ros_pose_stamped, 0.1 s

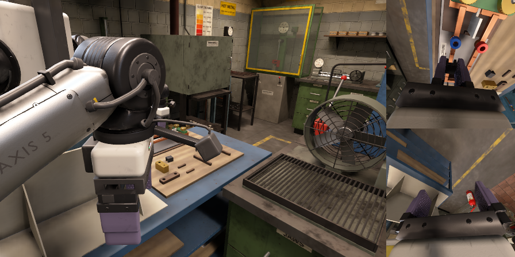R 347 -357 299, 0 0 -100, 0 -100 0, 94. L 309 446 98, 0 -1 -100, 66 -75 0, 22. Base. Camera 411 -615 510, 5 93 -37, 100 -5 3
right_pose: {position: {x: 0.3466, y: -0.3569, z: 0.2986}, orientation: {x: 1.000, y: 0.000, z: 0.000, w: 0.001}}
right_gripper: {position: 0.0940}
left_pose: {position: {x: 0.3092, y: 0.4463, z: 0.0976}, orientation: {x: 0.935, y: 0.355, z: -0.001, w: 0.003}}
left_gripper: {position: 0.0216}
base: {forward: 0.0000, left: 0.0000, turn_left: 0.000}

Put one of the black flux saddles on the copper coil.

right_pose: {position: {x: 0.3466, y: -0.3567, z: 0.2985}, orientation: {x: 1.000, y: 0.000, z: 0.000, w: 0.001}}
left_pose: {position: {x: 0.3092, y: 0.4473, z: 0.0906}, orientation: {x: 0.935, y: 0.355, z: -0.001, w: 0.002}}
left_gripper: {position: 0.0158}
base: {forward: -0.0001, left: 0.0000, turn_left: 0.000}
